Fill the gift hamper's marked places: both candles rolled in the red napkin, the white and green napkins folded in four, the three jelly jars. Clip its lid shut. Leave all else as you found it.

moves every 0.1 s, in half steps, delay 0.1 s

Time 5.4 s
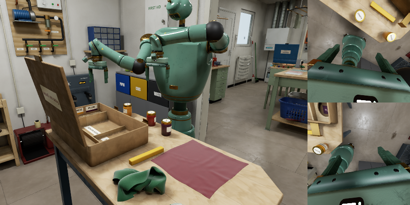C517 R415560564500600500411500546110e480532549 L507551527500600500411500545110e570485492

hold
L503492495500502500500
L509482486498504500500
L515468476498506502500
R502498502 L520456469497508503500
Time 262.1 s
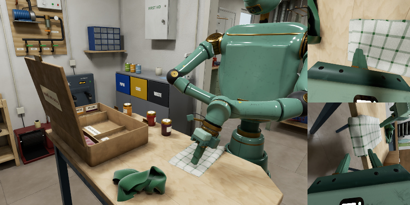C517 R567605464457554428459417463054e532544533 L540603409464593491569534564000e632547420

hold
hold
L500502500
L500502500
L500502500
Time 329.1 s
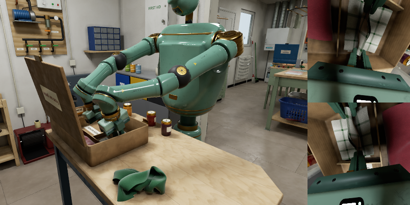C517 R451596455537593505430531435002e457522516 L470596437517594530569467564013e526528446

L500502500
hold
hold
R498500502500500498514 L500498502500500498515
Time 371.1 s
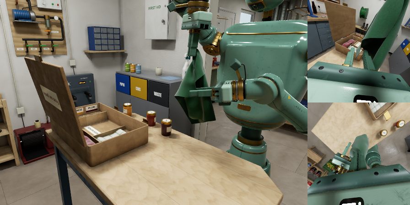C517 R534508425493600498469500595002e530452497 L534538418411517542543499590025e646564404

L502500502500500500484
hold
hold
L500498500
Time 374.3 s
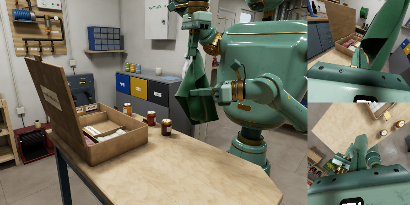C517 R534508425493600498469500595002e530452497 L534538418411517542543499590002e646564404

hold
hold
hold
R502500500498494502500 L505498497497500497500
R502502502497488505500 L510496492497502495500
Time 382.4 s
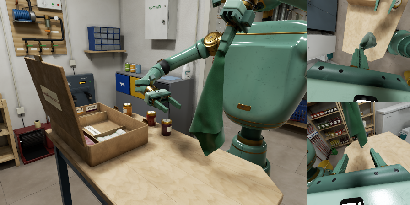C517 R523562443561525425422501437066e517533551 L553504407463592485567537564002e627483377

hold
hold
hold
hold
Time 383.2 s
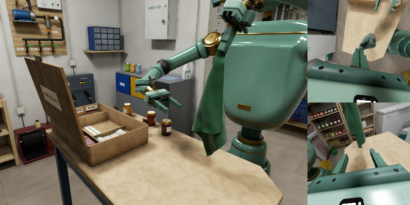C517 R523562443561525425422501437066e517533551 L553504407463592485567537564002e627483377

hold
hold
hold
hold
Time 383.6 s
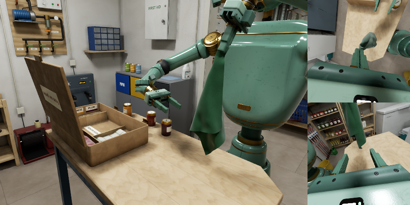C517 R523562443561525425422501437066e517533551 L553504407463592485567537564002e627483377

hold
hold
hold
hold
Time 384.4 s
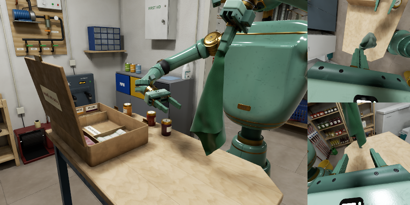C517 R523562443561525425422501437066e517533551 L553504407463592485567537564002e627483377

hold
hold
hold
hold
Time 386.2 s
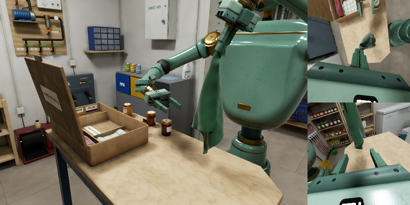C517 R523562443561525425422501437066e517533550 L551504407462592508590535526002e624494377

L497500503502532500500
L496500501502530500500
L496498501502530500500
L494498501504530499500
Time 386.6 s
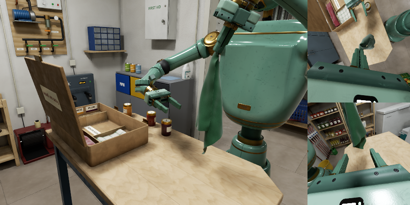C517 R523562443561525425422501437066e517533550 L549504408465592517594535505002e623497378

L494500501504530501500e482514512
L496500501502530502500
L496500501502530500500
L496498501502530500500
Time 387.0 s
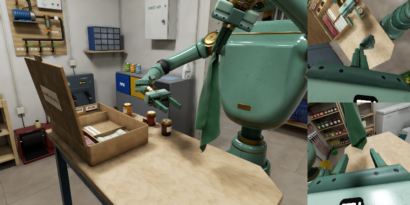C517 R523562443561525425422501437066e517533550 L548504408470591527593535485002e619499380

L496498501502530500500e493484506
L496498501502530500500
L496498501502530500500e492482508
L494500501502530502500
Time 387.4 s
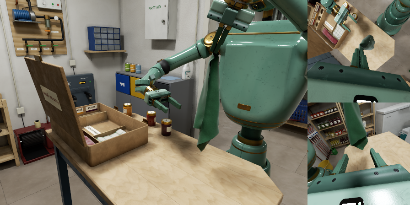C517 R523562443561525425422501437066e517533550 L547504408477591534587535466002e617496381

L494500501502530502500e490478508
L496500501502530500500
L496498501502530500500
L494498501502530500500e485474518
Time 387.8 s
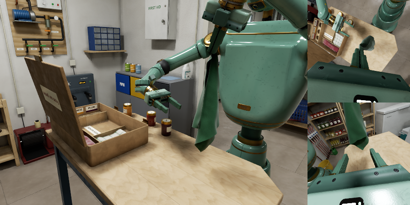C517 R523562443561525425422501437066e517533551 L546504408486590540578535448002e615492384

L494500501502530500500
L496498501502528502500e489476517
L496500501500522502500
L498500498500512500500
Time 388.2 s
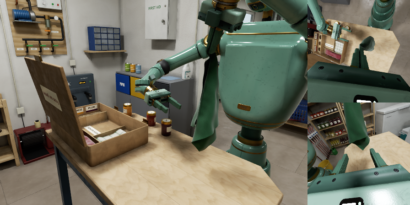C517 R523562443561525425422501437066e517533551 L544504408496590544563537432002e611486388

L500500498500506500500
hold
hold
hold
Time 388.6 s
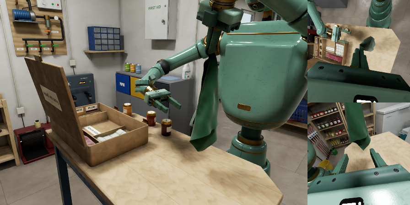C517 R523562443561525425422501437066e517533551 L544504408498590544560537429002e610486389

hold
hold
hold
hold
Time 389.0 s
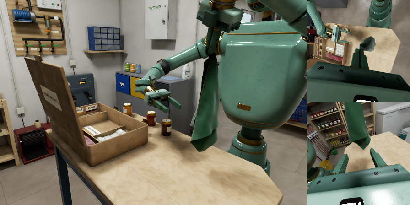C517 R523562443561525425422501437066e517533551 L544504408498590544560537429002e610486389

hold
hold
hold
hold
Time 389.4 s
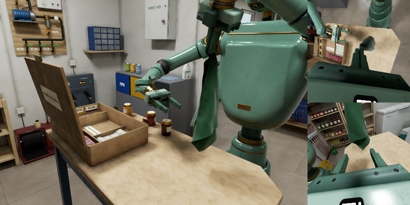C517 R523562443561525425422501437066e517533551 L544504408498590544560537429002e610486389

hold
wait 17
L502498502502498500500
L504498501504494499500
L504498499505490497500
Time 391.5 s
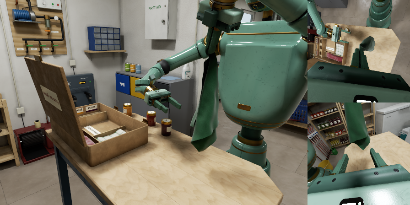C517 R523562443561525425422501437066e517533551 L544504408497589545561537430002e611486389

L506498499507486496500
L506498499507482496500
L508498498509480496500
L508498498509480496500
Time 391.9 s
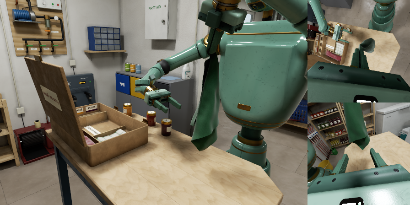C517 R523562443561525425422501437066e517533551 L545504408495587548568539438002e613487387

L506498499511482495500
L506498499511482495500
L506498499509480496500
L508498498509480496500
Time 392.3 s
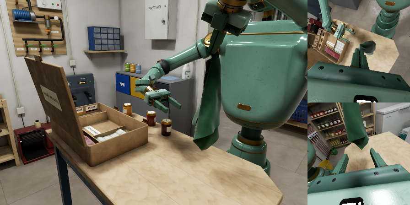C517 R523562443561525425422501437066e517533551 L546503407491584554577540451002e616490383

L508498498511480495500
L506498501511480495500
L506498499509480496500
L508498498509480496500
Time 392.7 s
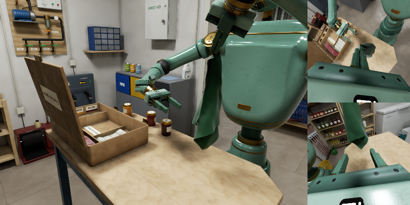C517 R523562443561525425422501437066e517533551 L547503407485580558585541466002e620493380

L508498498511480495500
L508496500511480495500
L508496500509480496500
L506498499509480496500
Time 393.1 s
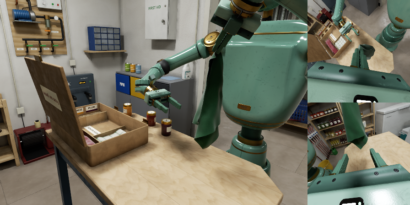C517 R523562443561525425422501437066e517533551 L549503407478576561590540482002e624495377

L505498497511480495500
L506498499511480495500
L508498498509480496500
L508498498509480496500
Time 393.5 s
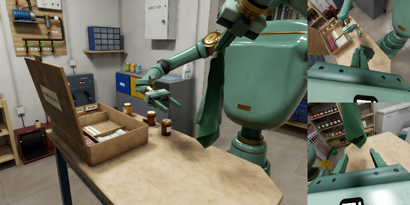C517 R523562443561525425422501437066e517533551 L550503406472573563593538498002e628498374

L506498499509480496500
L506498499511480495500
L506498499511480495500
L508498500509482496500
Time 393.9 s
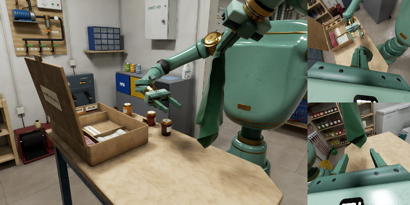C517 R523562443561525425422501437066e517533551 L551503406465569563593534514002e633501372

L506498501507486496500
L504498499506488499500
L502498500504492499500
L502500500502496500500
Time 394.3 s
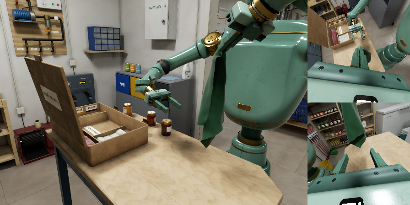C517 R523562443561525425422501437066e517533551 L552502406459567563591531527002e637502370

hold
hold
hold
hold
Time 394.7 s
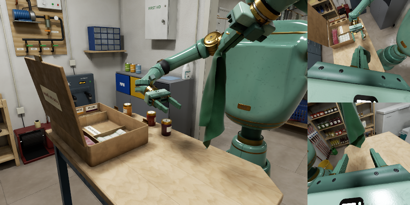C517 R523562443561525425422501437066e517533551 L552502405458566562591530529002e637503370

L500498502500498500500
hold
hold
hold
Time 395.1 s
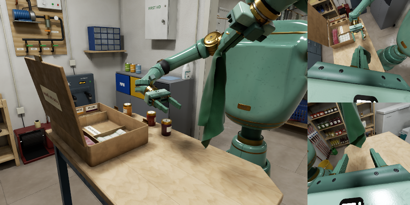C517 R523562443561525425422501437066e517533551 L552502406458566562591530529002e638503370

hold
hold
hold
hold
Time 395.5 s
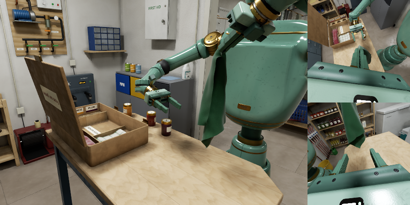C517 R523562443561525425422501437066e517533551 L552502406458566562591530529002e638503370

hold
hold
hold
hold
hold
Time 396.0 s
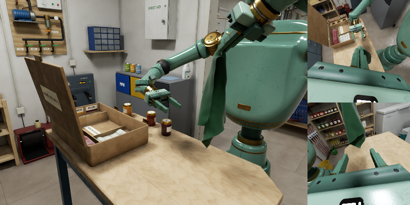C517 R523562443561525425422501437066e517533551 L552502406458566562591530529002e638503370

hold
hold
hold
hold
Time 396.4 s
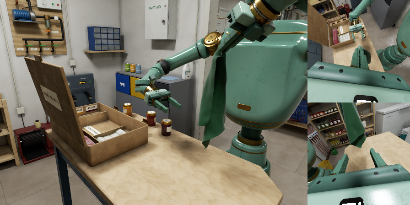C517 R523562443561525425422501437066e517533551 L552502406458566562591530529002e638503370

hold
hold
hold
hold
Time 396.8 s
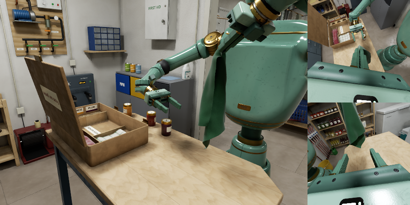C517 R523562443561525425422501437066e517533551 L552502406458566562591530529002e638503370

hold
hold
hold
hold
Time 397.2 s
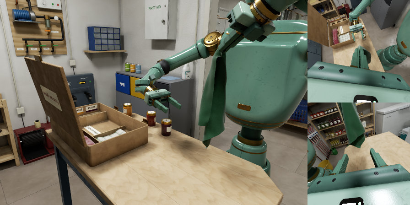C517 R523562443561525425422501437066e517533551 L552502406458566562591530529002e638503370

hold
hold
hold
hold
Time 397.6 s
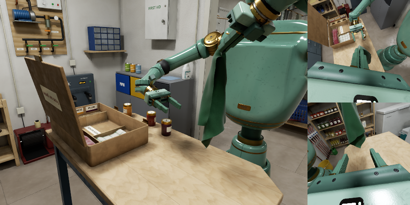C517 R523562443561525425422501437066e517533551 L552502406458566562591530529002e638503370

hold
L504500501500502500500
L507500505500504500500
L510500506500506500500
L510500508500508500500
L512500510500510500500
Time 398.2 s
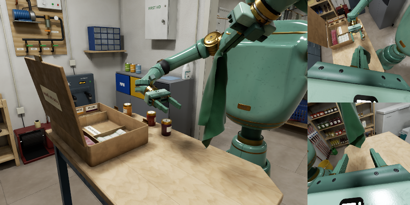C517 R523562443561525425422501437066e517533551 L553502406460566563592530526002e638503370

L515502511500510500500
L515502511500510500500
L515502511502512500500
L515500513500512498500
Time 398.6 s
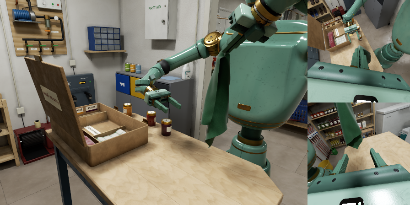C517 R523562443561525425422501437066e517533551 L556503409465566566593531519002e638503370

L515502513500512498500
L515502513500510500500
L515502511500512500500
L517502511500512500500
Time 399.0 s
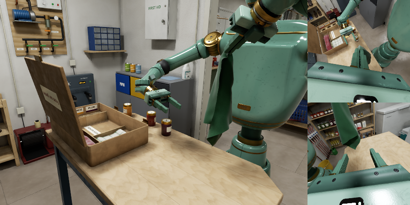C517 R523562443561525425422501437066e517533551 L559504411470566569595530512002e638503370

L515502511500512500500
L515502511500510500500
L515502513500512500500
L515502513500512500500
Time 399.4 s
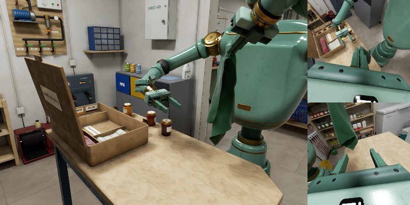C517 R523562443561525425422501437066e517533551 L562504413476566571595530504002e638504370

L515500513500512500500
L515500513500510500500
L515500513500510500500
L515502511500512500500
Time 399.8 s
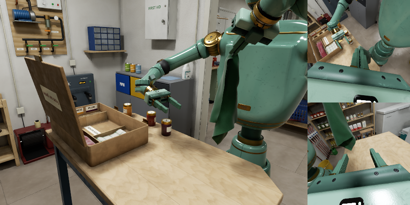C517 R523562443561525425422501437066e517533551 L565504416482566573595530496002e638504370

L515502511500512500500e493512504
L513502511500510498500e477540515
L510502508500506500500e464556524
Le481534515
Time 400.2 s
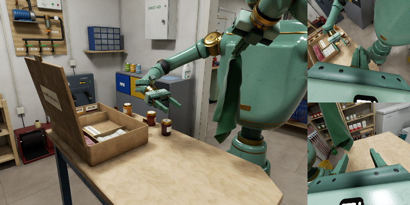C517 R523562443561525425422501437066e517533551 L568505418487566574595530490002e635507371

L502502502500502500500e500500500
R502498500 L502500502e507488494
Le503494497
hold
